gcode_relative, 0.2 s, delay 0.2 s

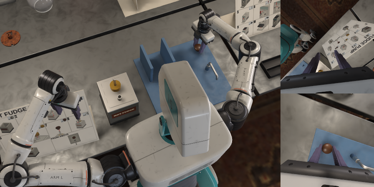R 552 -449 22, 0 0 -100, -99 -10 0, 43. L 330 304 358, 0 0 -100, 65 76 0, 63. Base. Camera -189 240 1460, 39 -18 -90, -42 -91 -1

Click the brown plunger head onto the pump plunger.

T1 G91 G1 X-0.7 Y1.5 Z23.9 A0.0 B0.0 C0.0 S4.1
